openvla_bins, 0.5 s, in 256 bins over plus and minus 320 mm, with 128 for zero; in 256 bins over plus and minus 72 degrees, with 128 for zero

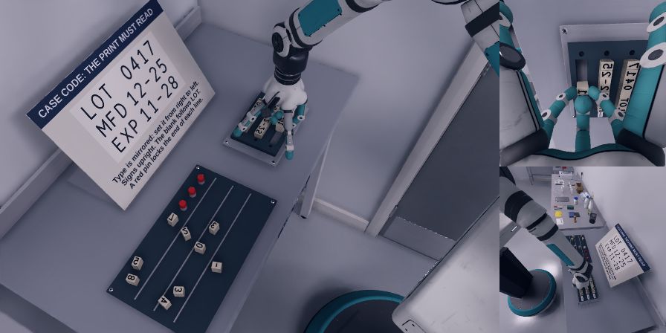R 77 -110 1029, -5 61 79, -12 -79 60, 88, tips 0 -119 127, 112 -36 129, 10 13 147, 13 -17 94, -16 -5 147. Base. Camera 849, 0 -55 -83

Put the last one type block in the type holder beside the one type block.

129 128 131 128 128 129 118 128 128 128 128 128 128 128 128 128 128 128 128 128 128 128 128 128 128
